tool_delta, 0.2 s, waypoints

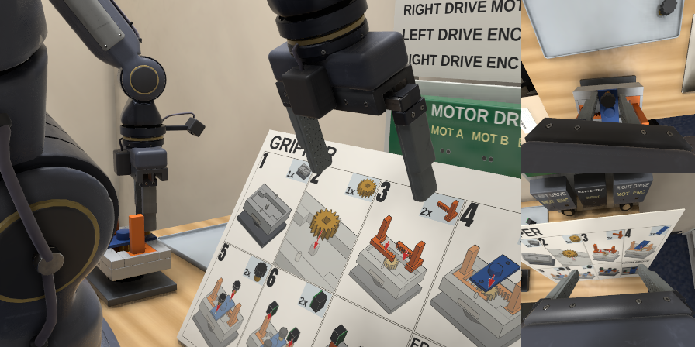R 94 108 495, 33 91 26, 61 0 -79, 110. L -181 278 884, 0 100 0, 40 0 -91, 39. Base. Camera 379, 0 22 98, 100 -1 0

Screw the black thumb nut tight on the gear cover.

R500500500 L499500500500500500493 B500500500
